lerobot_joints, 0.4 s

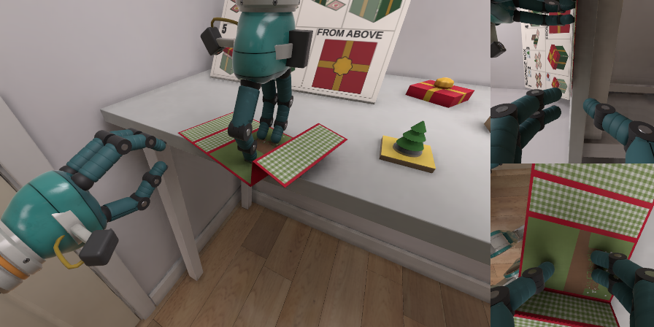R joints 119 32 -102 98 97 -63 110, 435 25 17, 1 0 -100, 93 -38 1, 41, tips 0 -29 145, 12 29 146, -12 30 147. L joints -3 42 -30 124 -94 -23 115, 399 170 0, 93 -38 0, 0 0 -100, 24, tips 0 21 145, 12 -20 146, -12 -20 146. Torso joints 424. Base. Head 8 38. Camera 187 12 170, 78 11 -62, 14 -99 0
{"right_j1.pos": 118.6, "right_j2.pos": 31.8, "right_j3.pos": -101.7, "right_j4.pos": 97.7, "right_j5.pos": 97.4, "right_j6.pos": -63.4, "right_j7.pos": 109.6, "right_grip.pos": 32, "right_thumb_x.pos": 0.0, "right_thumb_y.pos": -28.9, "right_thumb_z.pos": 145.3, "right_index_x.pos": 11.5, "right_index_y.pos": 28.6, "right_index_z.pos": 146.5, "right_middle_x.pos": -11.5, "right_middle_y.pos": 29.6, "right_middle_z.pos": 146.5, "left_j1.pos": -2.7, "left_j2.pos": 42.3, "left_j3.pos": -30.4, "left_j4.pos": 123.9, "left_j5.pos": -93.6, "left_j6.pos": -23.1, "left_j7.pos": 115.2, "left_grip.pos": 19, "left_thumb_x.pos": 0.0, "left_thumb_y.pos": 21.0, "left_thumb_z.pos": 144.8, "left_index_x.pos": 11.5, "left_index_y.pos": -19.7, "left_index_z.pos": 146.2, "left_middle_x.pos": -11.5, "left_middle_y.pos": -20.0, "left_middle_z.pos": 146.4, "t1.pos": 424.5, "forward.pos": 0.0, "left.pos": 0.0, "turn_left.pos": 0.0, "pan.pos": 7.9, "tilt.pos": 38.0}

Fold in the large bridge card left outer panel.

{"right_j1.pos": 119.0, "right_j2.pos": 31.1, "right_j3.pos": -102.8, "right_j4.pos": 99.8, "right_j5.pos": 97.1, "right_j6.pos": -62.0, "right_j7.pos": 112.2, "right_grip.pos": 33, "right_thumb_x.pos": 0.0, "right_thumb_y.pos": -31.4, "right_thumb_z.pos": 145.9, "right_index_x.pos": 11.5, "right_index_y.pos": 28.1, "right_index_z.pos": 147.0, "right_middle_x.pos": -11.5, "right_middle_y.pos": 26.2, "right_middle_z.pos": 146.5, "left_j1.pos": -2.6, "left_j2.pos": 42.3, "left_j3.pos": -30.5, "left_j4.pos": 123.6, "left_j5.pos": -93.9, "left_j6.pos": -23.2, "left_j7.pos": 115.6, "left_grip.pos": 19, "left_thumb_x.pos": 0.0, "left_thumb_y.pos": 21.1, "left_thumb_z.pos": 144.8, "left_index_x.pos": 11.5, "left_index_y.pos": -19.9, "left_index_z.pos": 146.1, "left_middle_x.pos": -11.5, "left_middle_y.pos": -19.9, "left_middle_z.pos": 146.3, "t1.pos": 425.4, "forward.pos": -0.1, "left.pos": -0.2, "turn_left.pos": 0.0, "pan.pos": 7.8, "tilt.pos": 37.9}
